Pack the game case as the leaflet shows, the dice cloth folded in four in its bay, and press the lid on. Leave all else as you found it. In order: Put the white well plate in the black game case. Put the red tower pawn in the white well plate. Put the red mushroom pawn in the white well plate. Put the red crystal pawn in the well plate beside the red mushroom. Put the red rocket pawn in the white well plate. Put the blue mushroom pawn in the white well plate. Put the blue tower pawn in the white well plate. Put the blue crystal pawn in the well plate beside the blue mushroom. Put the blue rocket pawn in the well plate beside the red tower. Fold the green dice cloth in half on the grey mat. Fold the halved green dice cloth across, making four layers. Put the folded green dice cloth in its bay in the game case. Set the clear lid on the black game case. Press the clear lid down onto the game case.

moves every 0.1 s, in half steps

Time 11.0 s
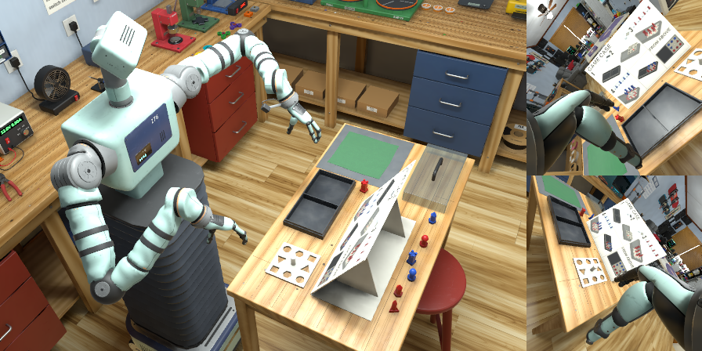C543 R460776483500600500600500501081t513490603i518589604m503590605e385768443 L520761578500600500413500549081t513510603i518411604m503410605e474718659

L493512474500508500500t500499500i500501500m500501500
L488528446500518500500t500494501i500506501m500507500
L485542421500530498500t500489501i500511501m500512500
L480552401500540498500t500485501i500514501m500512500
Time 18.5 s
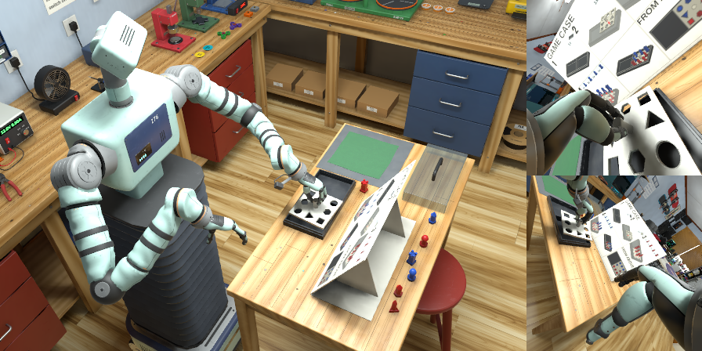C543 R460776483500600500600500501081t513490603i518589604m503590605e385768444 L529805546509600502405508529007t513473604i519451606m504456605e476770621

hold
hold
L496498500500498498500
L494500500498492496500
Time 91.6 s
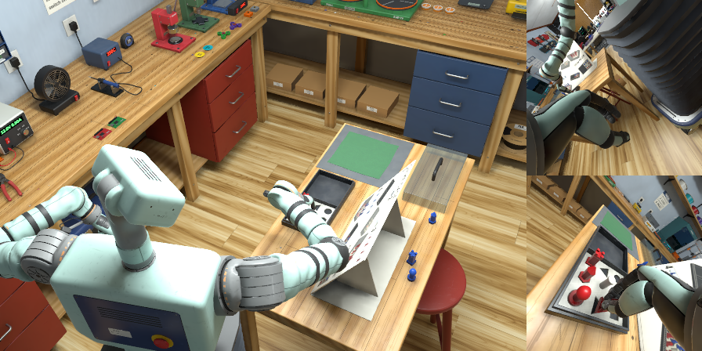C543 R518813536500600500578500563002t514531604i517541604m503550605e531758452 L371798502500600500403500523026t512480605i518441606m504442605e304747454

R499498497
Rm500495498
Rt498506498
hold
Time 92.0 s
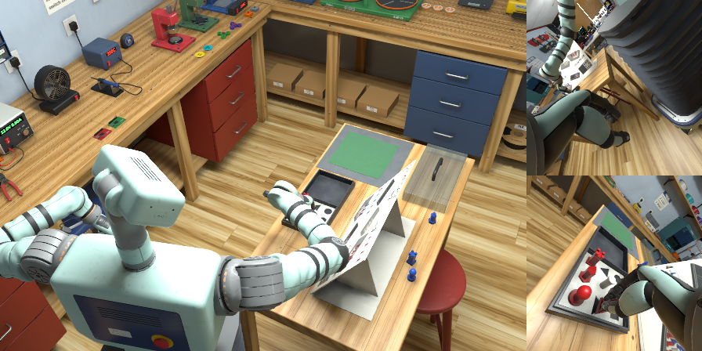C543 R518813536500600500578500563002t513530605i517541604m503550605e530758452 L371798502500600500403500523026t512480605i518441606m504442605e304747454

R500498500502494501500
R499498502501486503500
R499498502501482503500
R500498500502484501500
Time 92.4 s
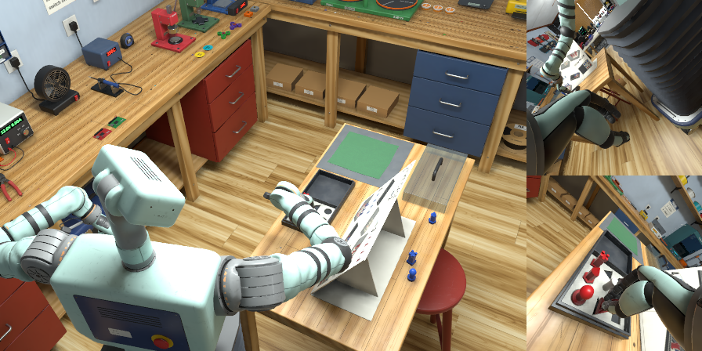C543 R518813536499600501571500571002t513530605i517541604m503550605e532757451 L371798502500600500403500523026t512480605i518441606m504442605e304747454

R501504498502490501500
R501508498
R501508498
R499508497
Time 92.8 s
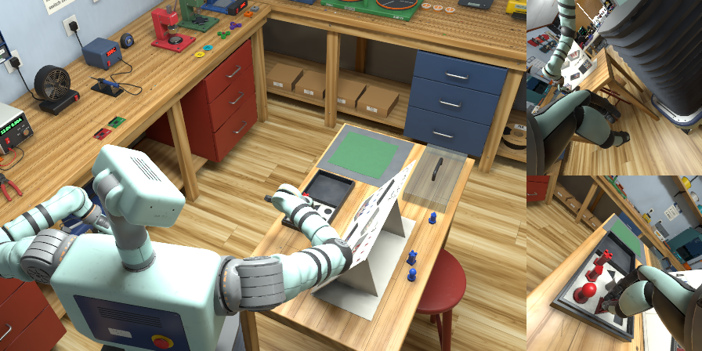C543 R518815536498600501568500573002t513531605i517541604m503550605e532757451 L371798502500600500403500523026t512480605i518441606m504442605e304747454

R499506497
hold
R501498498
hold
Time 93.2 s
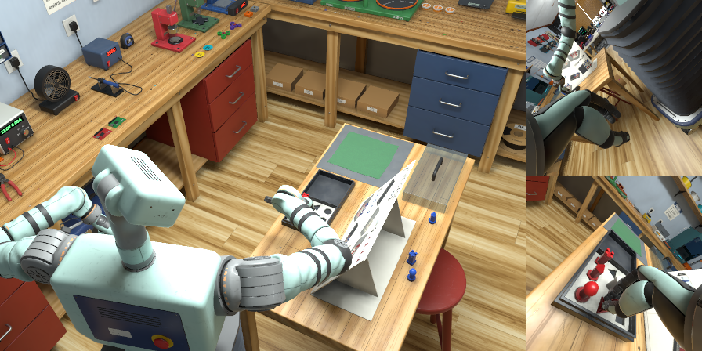C543 R518816536498600501569500573002t513531605i517541604m503550605e532758451 L371798502500600500403500523026t512480605i518441606m504442605e304747454

hold
Rt499503499m500496499
Rt500501500m500499500
Rt500499500i500501500m500501500
Rt500499500i500502500m500502500
Rt500498500i500503500m500502500
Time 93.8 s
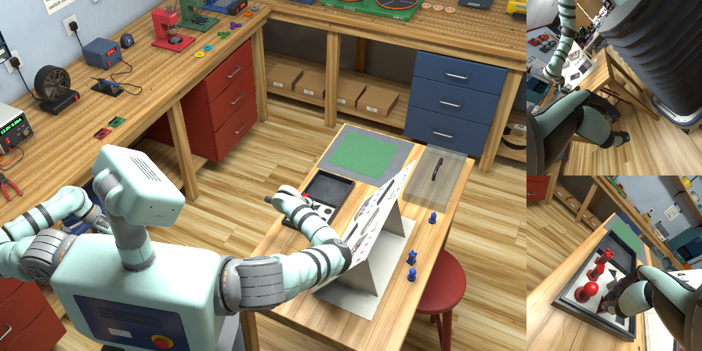C543 R518816536498600501569500573004t513529605i517541604m503551606e532758451 L371798502500600500403500523026t512480605i518441606m504442605e304747454

Rt500497500i500503501m500503500
Rt500494500i500509501m500506500
Ri500511501m500504500
Ri500510500
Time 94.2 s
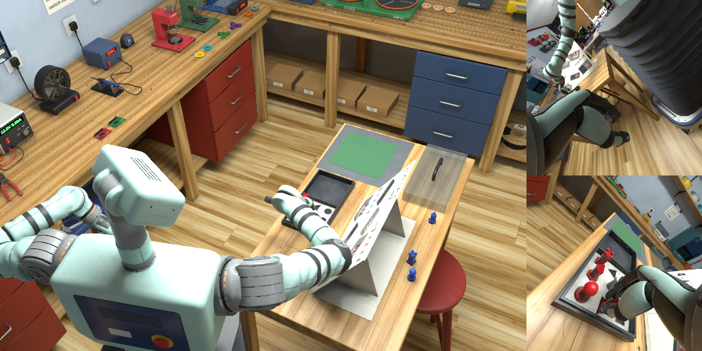C543 R518816536498600501569500573016t513524605i517549605m503556606e532758451 L371798502500600500403500523026t512480605i518441606m504442605e304747454

Rm501500499
Ri501503500
hold
R499492497
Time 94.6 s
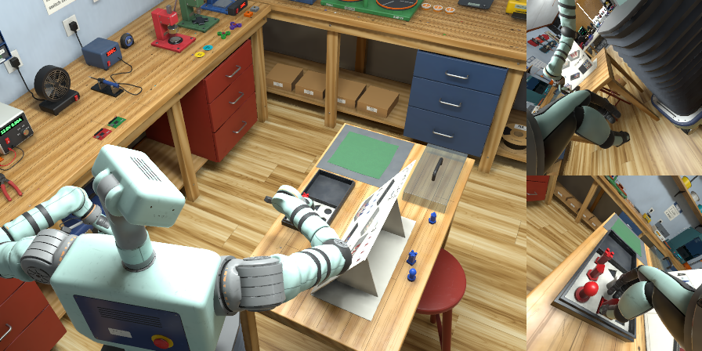C543 R518816536498600501569500573020t513523605i518555605m504556605e532758451 L371798502500600500403500523026t512480605i518441606m504442605e304747454

R499468497e510484502
R501438498e519474504
R502410497500498500500e522468503
R501390496e525460503
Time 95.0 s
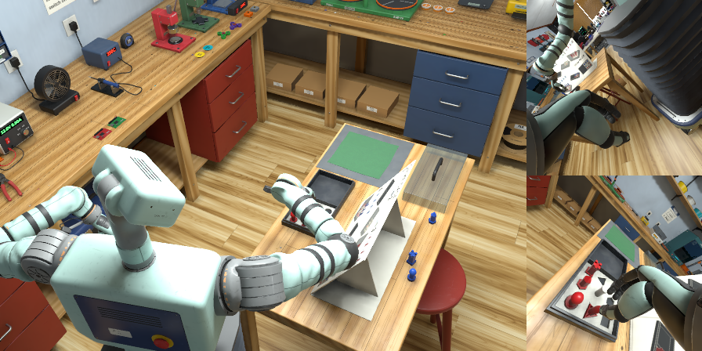C543 R518801536499600502568500573020t513523605i518555605m504556605e536753451 L371798502500600500403500523026t512480605i518441606m504442605e304747454

R502380494499498502500e524452507
R503378492497496501500
R505378489498496499500
R509378484
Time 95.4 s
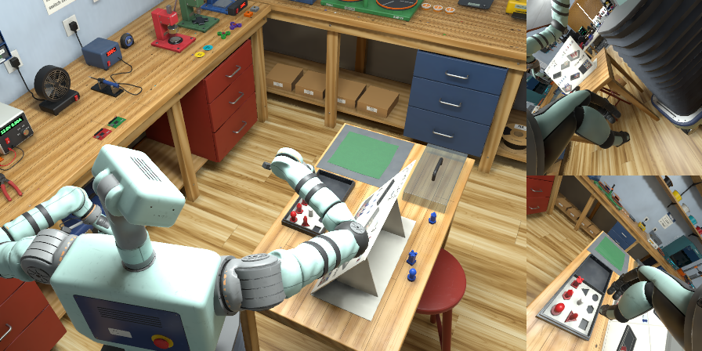C543 R519774535499600502566500575020t513523605i518555605m504556605e541742452 L371798502500600500403500523026t512480605i518441606m504442605e304747454

R513380477500496500500
R519384469
R532396454497496501500
R546410437497496501500
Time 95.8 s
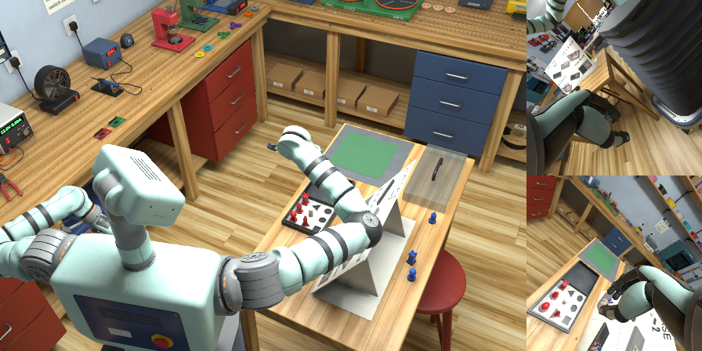C543 R524751527499600501564500577020t513523605i518555605m504556605e548730449 L371798502500600500403500523026t512480605i518441606m504442605e304747454

R563428427497496501500
R578444425497496501500
R589458428500496500500
R595468430500496500500
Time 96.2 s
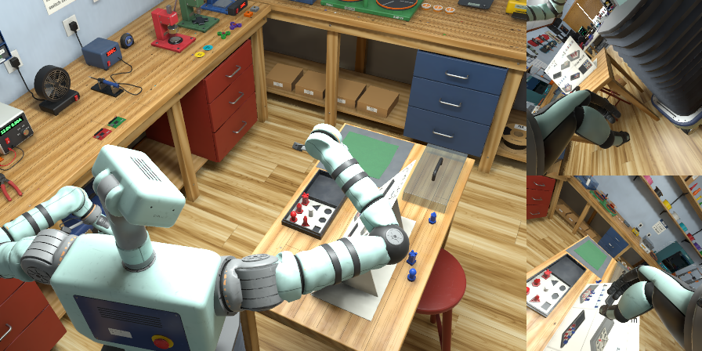C543 R542740511499600502561499579020t513523605i518555605m504556605e558721431 L371798502500600500403500523026t512480605i518441606m504442605e304747454

R598472432498496499500
R599474435498496499500e514480413
R598472436498496499500
R598470436498496499500
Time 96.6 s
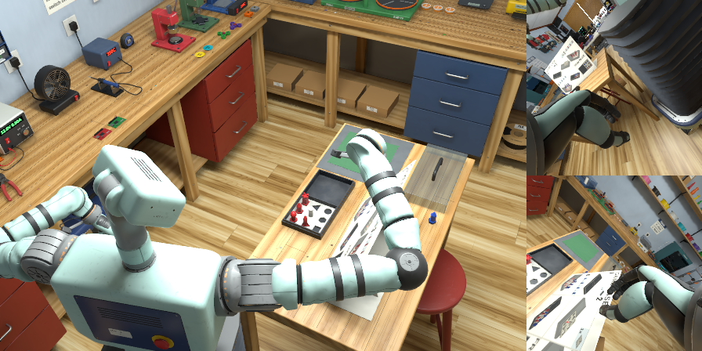C543 R565734498499600501558500581020t513523605i518555605m504556605e562715411 L371798502500600500403500523026t512480605i518441606m504442605e304747454

R596470435498496499500e498472433
R592478437498496499500e496488446
R583512443498496499500e498518457
R573552451498496499500
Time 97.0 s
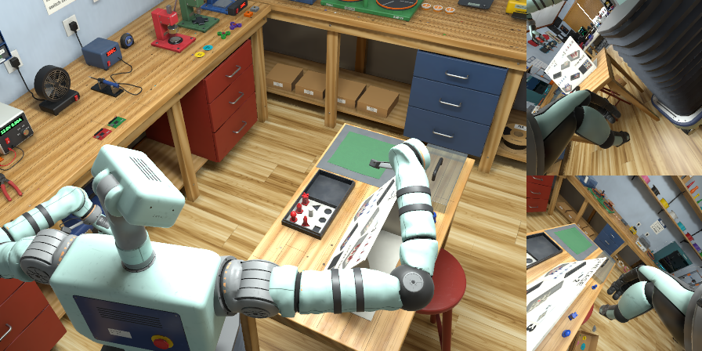C543 R585734485499600501555500583020t513523605i518555605m504556605e562714398 L371798502500600500403500523026t512480605i518441606m504442605e304747454

R555586463499496497500
R535610473
R521614483498498499500
R515614489498496499500e487580491
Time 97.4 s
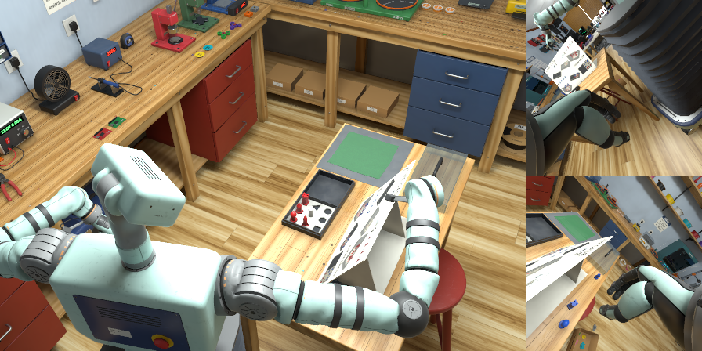C543 R593758480499600500553500585020t513523605i518555605m504556605e560730392 L372798502500600500403500523026t512480605i518441606m504442605e305747454

R508614491e483580493
R507616493500498500500e479574495
R506614495501496498500e476566500
R503614495501496498500e473564503
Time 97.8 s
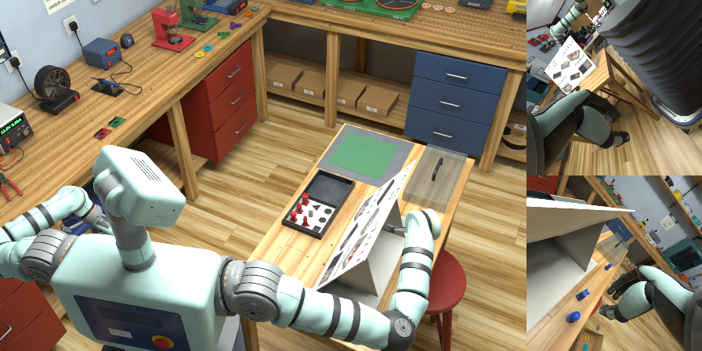C543 R595785479500600500550500586020t513523605i518555605m504556605e556746391 L371798502500600500403500523026t512480605i518441606m504442605e304747454

R501608496e474560509
R498596499498498499500
R498576499
R498552499
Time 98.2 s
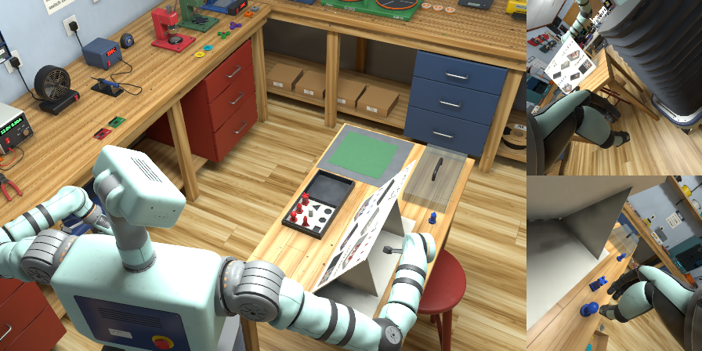C543 R595805479500600500549501587020t513523605i518555605m504556605e551757394 L372798502500600500403500523026t512480605i518441606m504442605e304748454

R498526499501500498500
hold
hold
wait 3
R498494499
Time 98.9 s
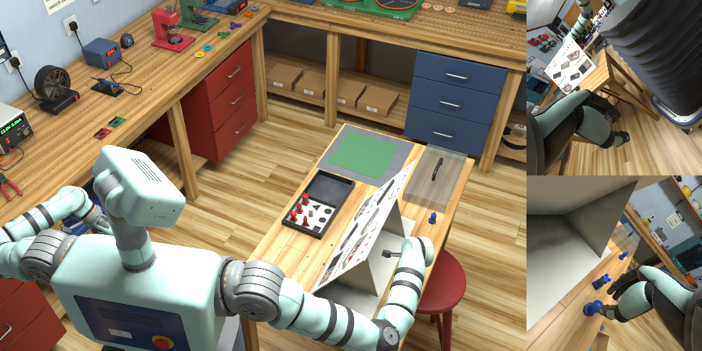C543 R595807479500600500549500587020t513523605i518555605m504556605e550759394 L371798502500600500403500523026t512480605i518441606m504442605e304748454

hold
R498496499
hold
hold
R498516499t499497499i500503500m500503500
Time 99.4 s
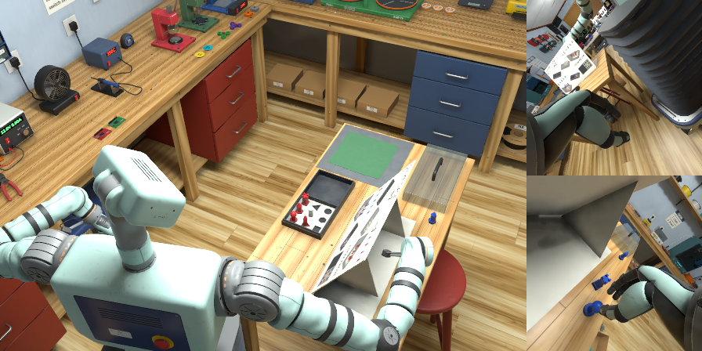C543 R595807479500600500549500587020t513523605i518556605m504556605e550759394 L371798502500600500403500523026t512480605i518441606m504442605e304748454

R497536498t499495499i500505500m500505500
R498538499t500495500
R498530499
R499516497
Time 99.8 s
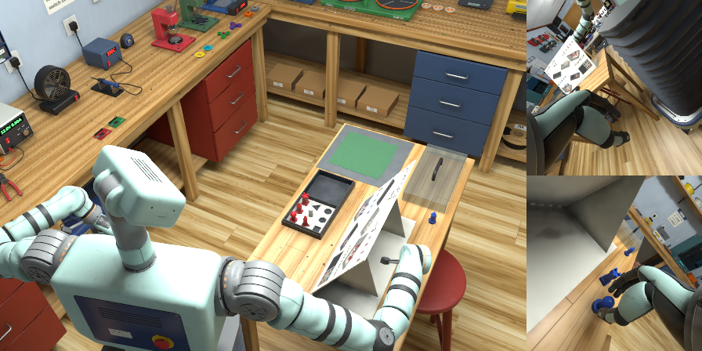C543 R595816479500600500549500587030t513518604i518560605m504561605e548762396 L371798502500600500403500523026t512480605i518441606m504442605e304748454

hold
hold
hold
R498496499t500506500i500495500m500496500
hold
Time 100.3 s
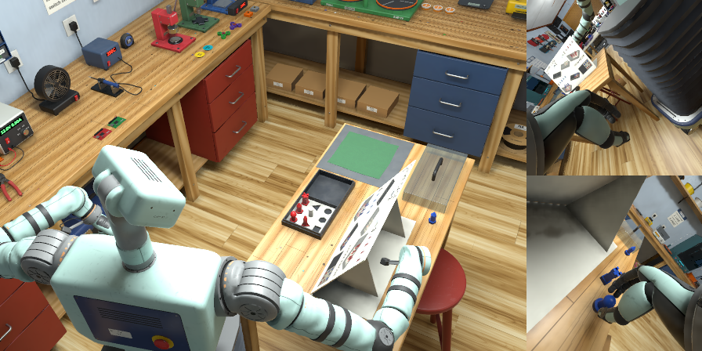C543 R595816479500600500549500587029t513518605i518560605m504560605e548762396 L371798502500600500403500523026t512480605i518441606m504442605e304748454

Rt500506500i500495500m500496500
Rt500505500i500495500m500496500
Rt500504500i500495500m500496500
Rt500505500i500495500m500496500
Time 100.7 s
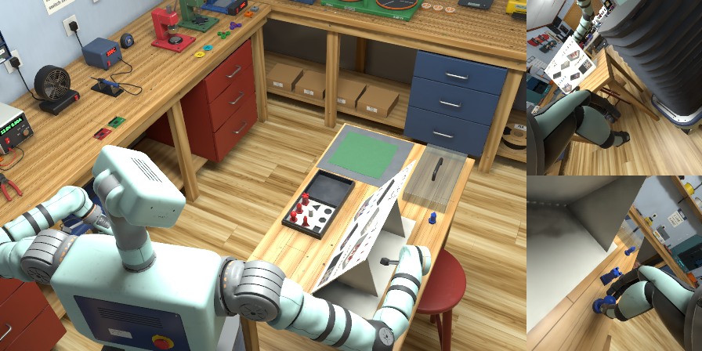C543 R595816479500600500549500587016t513525605i518553605m504554605e548762396 L371798502500600500403500523026t512480605i518441606m504442605e304748454

Rt500501500i500495500m500496500
Rt500503499i500499499m499500500
Rt500507498i499497499m500499500
Rt501510497i499496498m500499499
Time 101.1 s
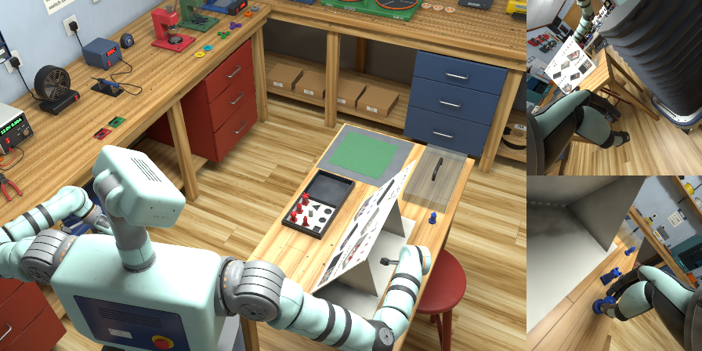C543 R595816479500600500549500587014t513526605i518551605m503554605e548762396 L371798502500600500403500523026t512480605i518441606m504442605e304748454

R498480499
R498452499i500494499m500497499
R499422497t500504499i500497499m500496498
R498394499t499502500m500498500
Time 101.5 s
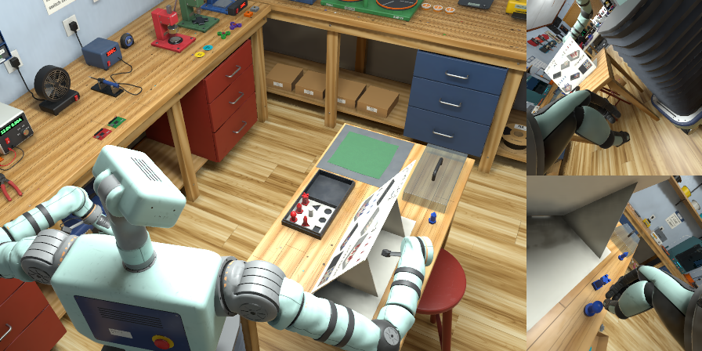C543 R595803479501600500549500587002t514534603i517546604m503551604e550758394 L372798502500600500403500523026t512480605i518441606m504442605e304748454

R497380501t499502500i500499500m500499500
R496400499500502500500t499498502i500500502m500498501e522458493
R497448501t499499502m500497501
Rt500500502i500497501m500496501
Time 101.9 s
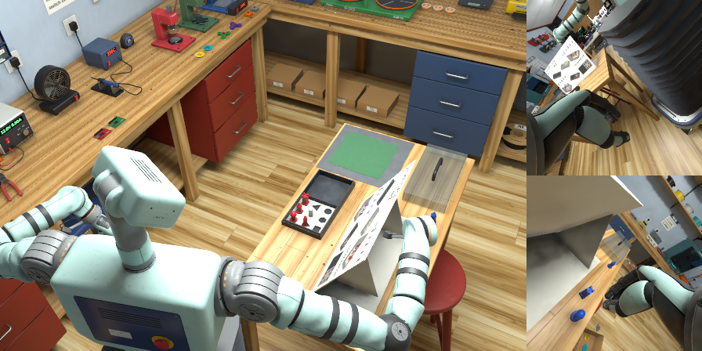C543 R595787479501600500550499586002t513533604i517546606m503549605e555750392 L371798502500600500403500523026t512480605i518441606m504442605e304748454

Rt500503500i500495500m500495500
R498496499t500501500i500498500m500499500
R498476499t500492500i500509500m500506500
R499448497t500486500i500514500m500513500
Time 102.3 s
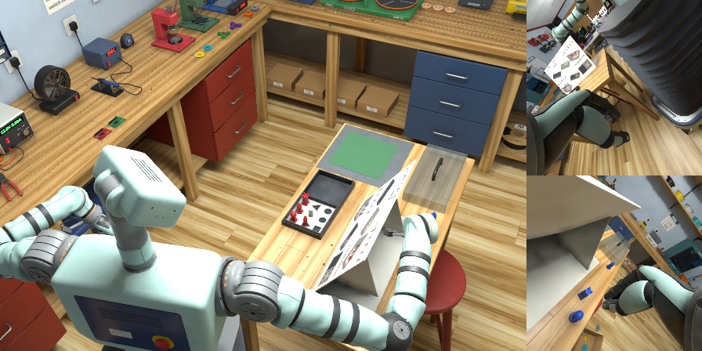C543 R595784479501600500550499586005t513531605i517547606m503549605e555749392 L372798502500600500403500523026t512480605i518441606m504442605e304748454

R499418497t500485500i500517500m500513500
R500394500i500511499
R503382502
R509380504
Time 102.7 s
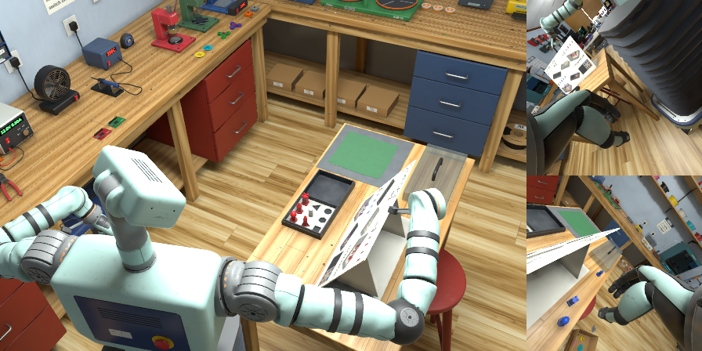C543 R596761480501600500550499586029t513518605i518560605m503560605e559736392 L371798502500600500403500523026t512480605i518441606m504442605e304748454

R523414513
R536462522500498500500
R516520509
R481570485e488548475
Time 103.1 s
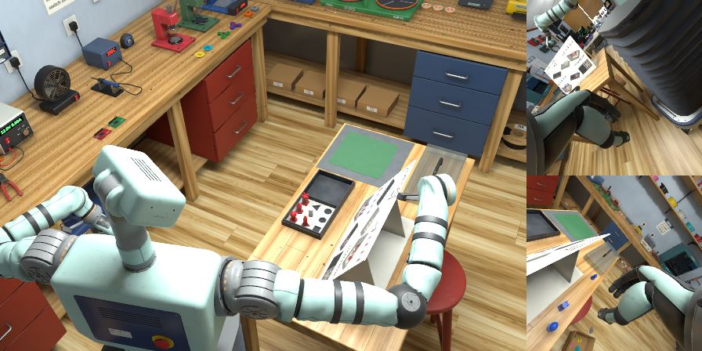C543 R599758483501600500549500587030t513518605i518561605m503560605e561731397 L372798502500600500403500523026t512480605i518441606m504442605e304748454

R471598475500500500500
R480608479
R488614489
R493616495
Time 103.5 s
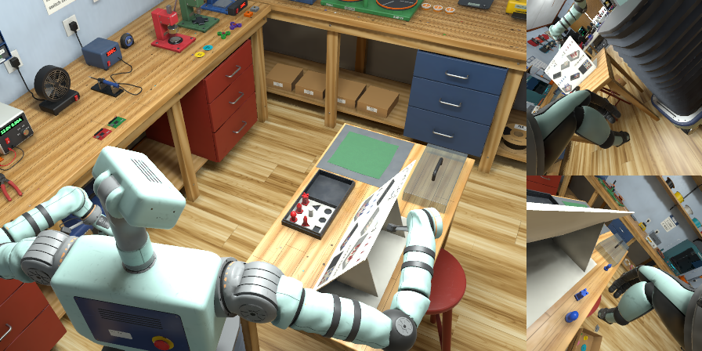C543 R596783479500600500549500587030t513518605i518561605m503560605e557745392 L371798501500600500403500523026t512480605i518441606m504442605e304748454

R497608498500498500500
R497600501
R498580499
R498556496
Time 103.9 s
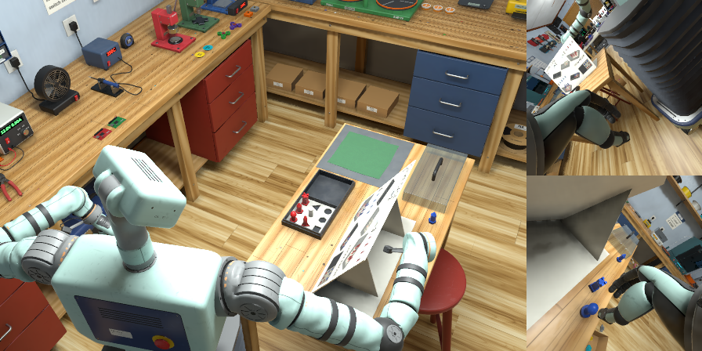C543 R596804479500600500549500587030t513518605i518561605m503560605e552756393 L372798502500600500403500523026t512480605i518441606m504442605e304748454

R498530496e487522505
R498508499
hold
R498496499
hold
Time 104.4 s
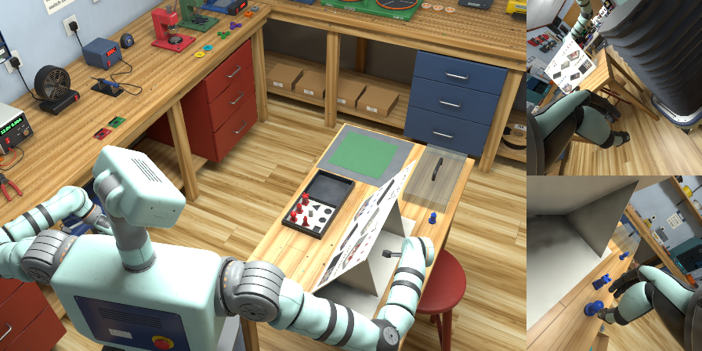C543 R595807479500600500549500587030t513518605i518561605m503560605e550759394 L371798502500600500403500523026t512480605i518441606m504442605e304748454

R501512498
R501532498
R500536500
R498534499
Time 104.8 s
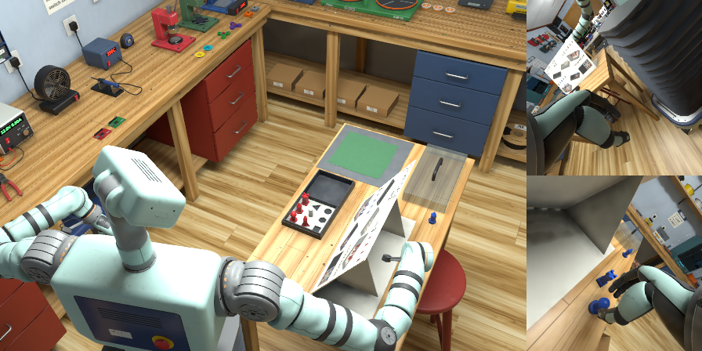C543 R596812479500600500549500587030t513518605i518561605m503560605e549761396 L371798502500600500403500523026t512480605i518441606m504442605e304748454

R499522497
hold
hold
R498496499t500503500i500499500m500499500
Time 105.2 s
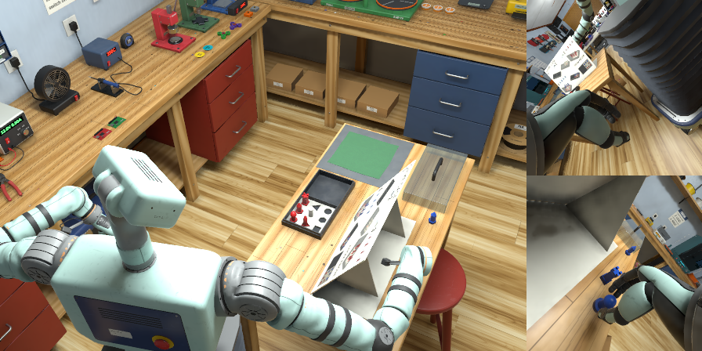C543 R596816479500600500549500587030t513518605i518561605m503560605e548763396 L371798502500600500403500523026t512480605i518441606m504442605e304748454

Rt500507500i500495500m500495500
hold
Rt500506500i500495500m500495500
Rt500505500i500495500m500495500
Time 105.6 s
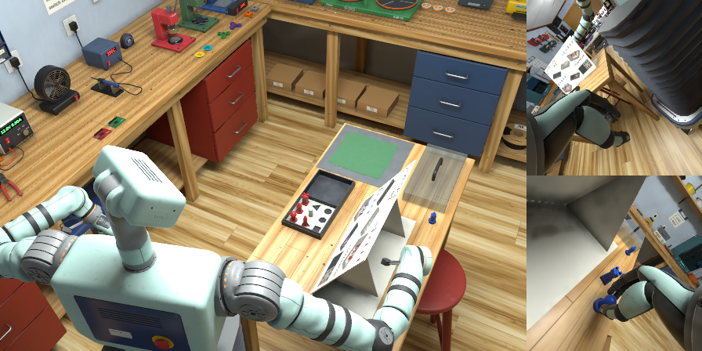C543 R596817479500600500549500587018t513525605i517555605m503555605e548763396 L371798502500600500403500523026t512480605i518441606m504442605e304748454

Rt500505500i500495500m500495500
Rt500500499i500495500m500500499
Rt500505498i500499499m500498499
Rt501509497i500497498m500497498
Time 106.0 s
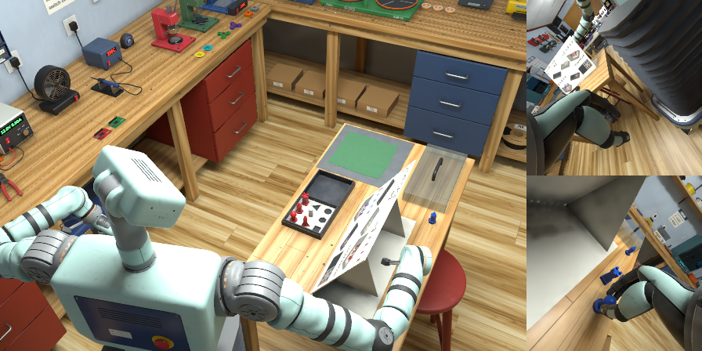C543 R596816479500600500549500587016t513525605i518553605m503554605e548763396 L371798502500600500403500523026t512480605i518441606m504442605e304748454

Ri500498499
Rt500507498m500498499
R499476497t500506499
R499444497i500496499
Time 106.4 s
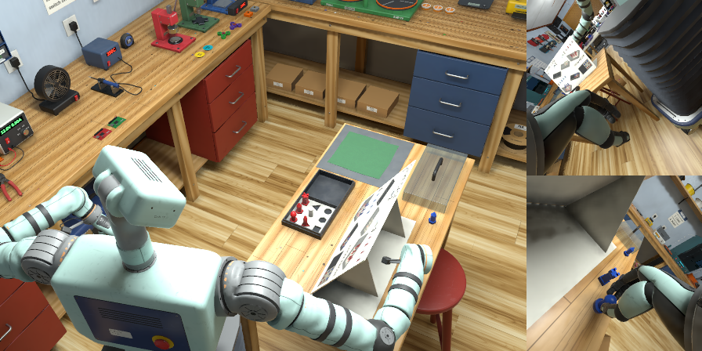C543 R596813479500600500549500587015t513526604i518554605m503554605e548762396 L372798502500600500403500523026t512480605i518441606m504442605e304748454

R498414499502502501500m501497499
R497390501t500507498
R494378501t500508498i499496499m500496499
R493374503500502500500i499495499
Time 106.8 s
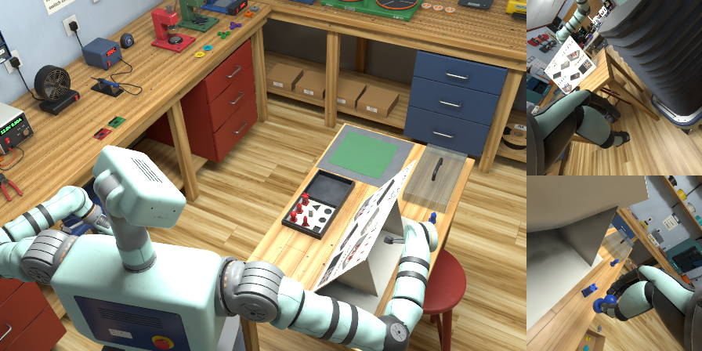C543 R595789479500600501550499587015t513526605i518553605m503554605e554752392 L371798502500600500403500523026t512480605i518441606m504442605e304748454

R495372504t500508498e527438499
R494372505499502502500e524436504
R490372508
R488372511500502500500
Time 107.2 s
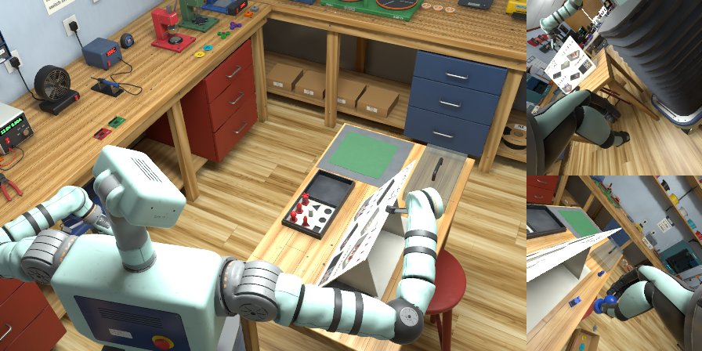C543 R594762481500600500551500586014t513526605i517553605m503554605e559737393 L372798502500600500403500523026t512480605i518441606m504442605e304748454

R481374516
R478378521499502502500t500506498i500497499m501497499
R466388535e510426538
R453402550502502501500t500507498i500496499e506442551
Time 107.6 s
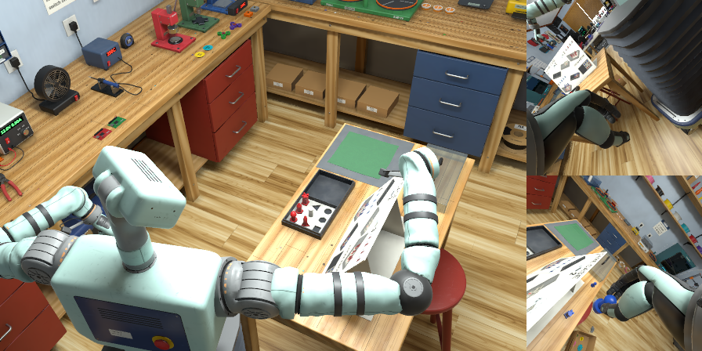C543 R587737488500600500553500585015t513526604i517553605m504554605e562719399 L371798502500600500403500523026t512480605i518441606m504442605e304748454

R441448564502504501500t500508498e503474558
R432502574t500509498e501514569
R427538581501502498500i500496498
R425552580503502499500i500495498
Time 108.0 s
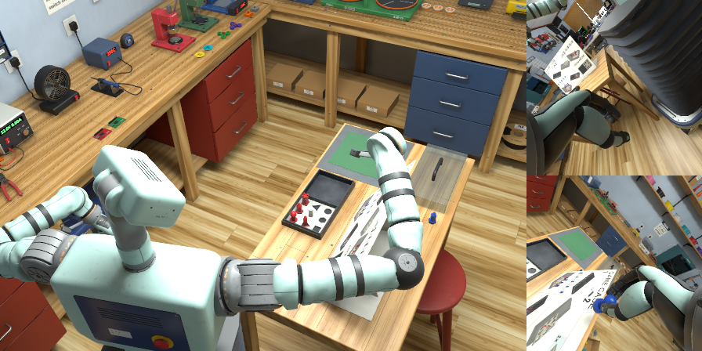C543 R572739505500600499555500584014t513527605i518553605m504554605e562720414 L371798502500600500403500523026t512480605i518441606m504442605e304747454

R424552579502502501500m500496499
R423546580502502501500
R420528583503502499500
R417510584
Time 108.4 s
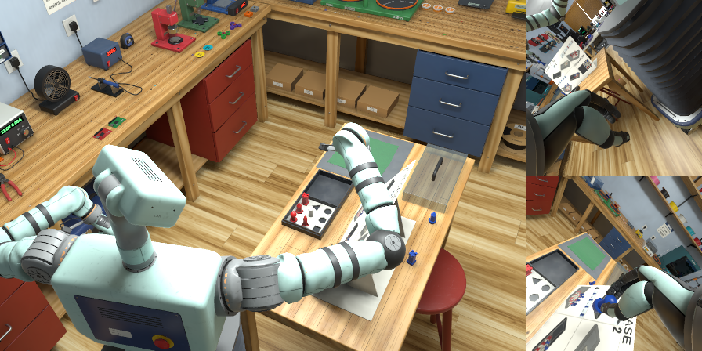C543 R554747523500600500556500583014t513527605i518553605m503554606e557727432 L372798502500600500403500523026t512480605i518441606m504442605e304747454

R429524585502502501500
R446554582
R462582573503502499500
R473598559503502499500
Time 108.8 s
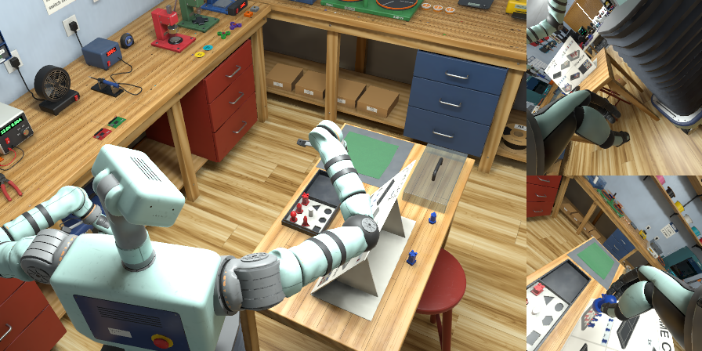C543 R543761541500600499558501582014t513527605i518553605m503554606e547734449 L371798502500600500403500523026t512480605i518441606m504442605e304747454

R484608545503502499500
R488616531
R492622519502502501500
R496624512
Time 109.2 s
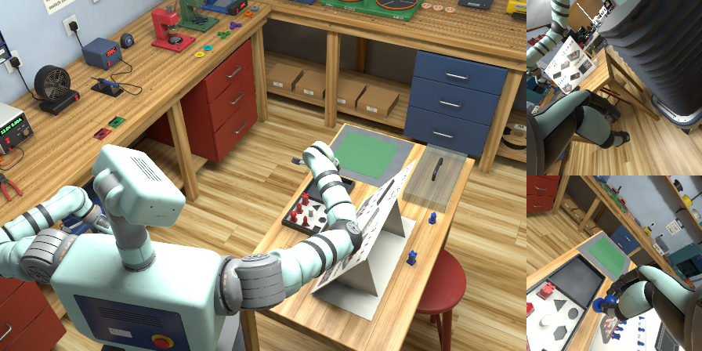C543 R539787548499600499559501581014t513527605i518553605m503554606e538744455 L371798502500600500403500523026t512480605i518441606m504442605e304747454

R498618506501502498500
R502606501
R502586497
R502562494
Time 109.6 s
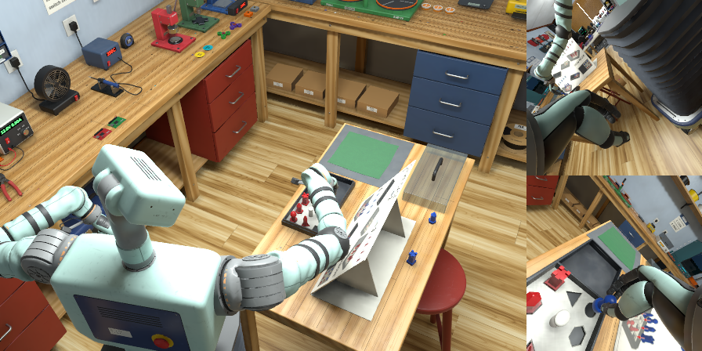C543 R539808549500600499559500580014t513527605i518553605m503554606e531752456 L371798502500600500403500523026t512480605i518441606m504442605e304747454

R505534493
R503512495t501506498i499497499
hold
hold
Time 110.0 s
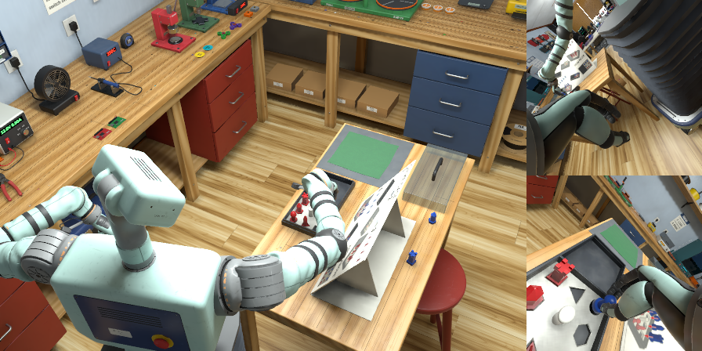C543 R539811549500600500559500580015t513526604i517553605m503554606e529754456 L371798502500600500403500523026t512480605i518441606m504442605e304747454

Rm500497499
hold
hold
R502498497
hold
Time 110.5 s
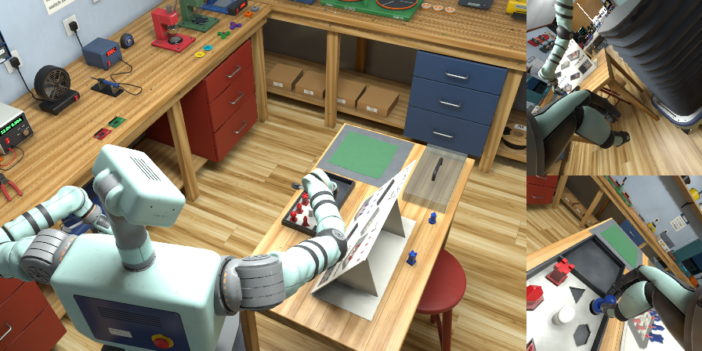C543 R539812549500600500560500580015t513526604i517553605m503554606e530754456 L371798502500600500403500523026t512480605i518441606m504442605e304747454

hold
hold
R498498496502500497500
R495498497505500493500t499506499i500497500
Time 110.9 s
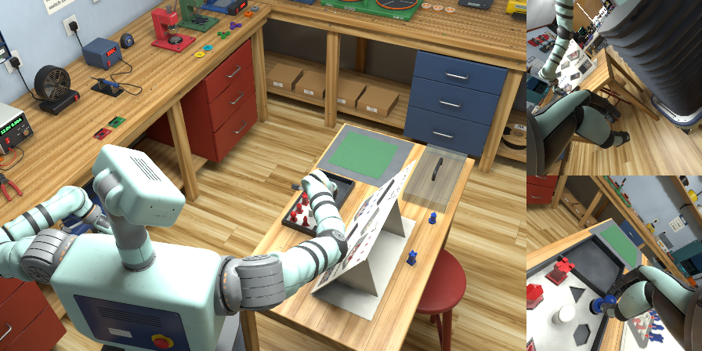C543 R539812549502600501559498580015t513526604i517553605m503554606e530754456 L371798502500600500403500523026t512480605i518441606m504442605e304747454

R497502498503500495500
R499506497
R499508497
R499508497
